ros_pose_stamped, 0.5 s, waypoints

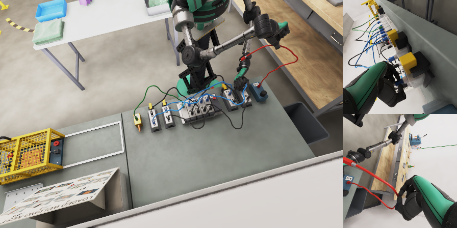R 525 -83 423, 57 36 -74, -53 85 1, 0, tips 17 38 108, 19 53 109, 7 46 62, -10 43 56, -22 42 51. L 493 -119 77, 92 -29 -28, 30 95 0, 5, tips 17 -32 106, 18 -61 109, 6 -44 74, -10 -40 66, -22 -40 59. Base. Camera 705 -821 992, -40 23 -89, 65 75 -9
right_pose: {position: {x: 0.5252, y: -0.0830, z: 0.4234}, orientation: {x: -0.254, y: 0.896, z: 0.103, w: 0.349}}
right_gripper: {position: 0.0000}
right_thumb: {thumb_x: 0.0175, thumb_y: 0.0383, thumb_z: 0.1075}
right_index: {index_x: 0.0188, index_y: 0.0527, index_z: 0.1091}
right_middle: {middle_x: 0.0068, middle_y: 0.0456, middle_z: 0.0623}
right_ring: {ring_x: -0.0104, ring_y: 0.0431, ring_z: 0.0556}
right_little: {little_x: -0.0219, little_y: 0.0417, little_z: 0.0505}
left_pose: {position: {x: 0.4929, y: -0.1193, z: 0.0765}, orientation: {x: 0.120, y: 0.790, z: -0.090, w: 0.595}}
left_gripper: {position: 0.0052}
left_thumb: {thumb_x: 0.0173, thumb_y: -0.0325, thumb_z: 0.1065}
left_index: {index_x: 0.0179, index_y: -0.0615, index_z: 0.1085}
left_middle: {middle_x: 0.0062, middle_y: -0.0437, middle_z: 0.0740}
left_ring: {ring_x: -0.0097, ring_y: -0.0402, ring_z: 0.0663}
left_little: {little_x: -0.0216, little_y: -0.0395, little_z: 0.0593}
base: {forward: 0.0000, left: 0.0000, turn_left: 0.000}

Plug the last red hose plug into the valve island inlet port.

right_pose: {position: {x: 0.5252, y: -0.0828, z: 0.4235}, orientation: {x: -0.254, y: 0.896, z: 0.103, w: 0.349}}
right_thumb: {thumb_x: 0.0184, thumb_y: 0.0484, thumb_z: 0.1016}
right_index: {index_x: 0.0209, index_y: 0.0435, index_z: 0.1030}
right_middle: {middle_x: 0.0068, middle_y: 0.0457, middle_z: 0.0623}
right_ring: {ring_x: -0.0107, ring_y: 0.0434, ring_z: 0.0555}
right_little: {little_x: -0.0214, little_y: 0.0417, little_z: 0.0504}
left_pose: {position: {x: 0.4929, y: -0.1194, z: 0.0762}, orientation: {x: 0.120, y: 0.790, z: -0.090, w: 0.595}}
left_gripper: {position: 0.0001}
left_thumb: {thumb_x: 0.0183, thumb_y: -0.0363, thumb_z: 0.1048}
left_index: {index_x: 0.0191, index_y: -0.0570, index_z: 0.1063}
left_middle: {middle_x: 0.0062, middle_y: -0.0438, middle_z: 0.0731}
left_ring: {ring_x: -0.0097, ring_y: -0.0402, ring_z: 0.0643}
left_little: {little_x: -0.0206, little_y: -0.0395, little_z: 0.0583}
base: {forward: -0.0001, left: 0.0001, turn_left: 0.000}
